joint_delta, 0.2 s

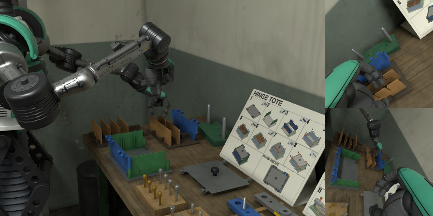R joints 48 70 -33 107 111 -77 -44, 428 -243 354, 6 11 -99, 27 95 12, 25, tips 15 27 124, 24 67 125, 6 67 126, -10 41 66, -21 39 59. L joints 46 46 -62 103 23 -71 67, 529 191 139, 6 1 -100, -98 -20 -6, 26, tips 15 -26 124, 23 -67 125, 6 -67 125, -10 -40 66, -21 -40 59. Torso joints 418. Base. Camera 208 -1320 664, 21 93 -31, 98 -22 0

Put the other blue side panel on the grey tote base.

R500500500500500500500499t500499500i500500500m500500500r500500499l500500500 L523489516404536560435499t500500500i500500500m500500500l500501501
